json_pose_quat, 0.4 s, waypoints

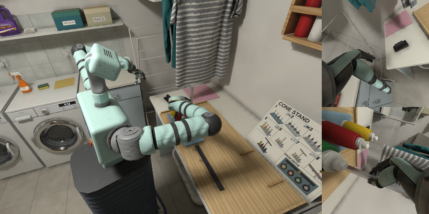R 531 19 210, 83 -16 -53, 21 98 3, 7, tips 13 28 104, 21 47 106, 6 48 105. L 382 443 227, 0 0 -100, -94 -34 1, 81, tips 13 10 103, 18 -89 104, 3 -90 105. Base. Camera -52 -673 861, 38 70 -60, 86 -51 -6
{"right": {"position": [0.531, 0.019, 0.210], "rotation": [0.485, 0.102, 0.868, -0.037], "gripper": 0.007, "thumb": [0.013, 0.028, 0.104], "index": [0.021, 0.047, 0.106], "middle": [0.006, 0.048, 0.105]}, "left": {"position": [0.382, 0.443, 0.227], "rotation": [0.003, 0.820, -0.573, -0.001], "gripper": 0.081, "thumb": [0.013, 0.010, 0.103], "index": [0.018, -0.089, 0.104], "middle": [0.003, -0.090, 0.105]}, "base": [0.000, 0.000, 0.000]}

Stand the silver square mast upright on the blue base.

{"right": {"position": [0.529, 0.019, 0.203], "rotation": [0.487, 0.101, 0.867, -0.038], "gripper": 0.000, "thumb": [0.016, 0.042, 0.099], "index": [0.018, 0.040, 0.103], "middle": [0.005, 0.041, 0.102]}, "base": [0.000, 0.000, -0.001]}
